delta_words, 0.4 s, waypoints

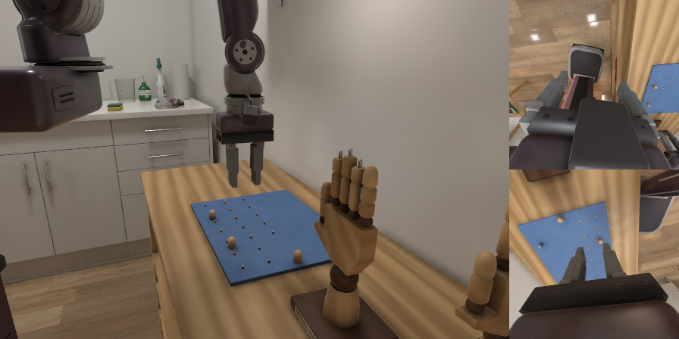R -19 213 600, -1 100 0, -95 -1 -32, 34. L -470 118 868, 0 100 0, 100 0 8, 94. Base. Camera 394, 0 31 95, 100 0 0

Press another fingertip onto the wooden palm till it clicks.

R left 33 down 112 away 40 tipaway 0 close 3 L right 0 tipaway 0 B500500500
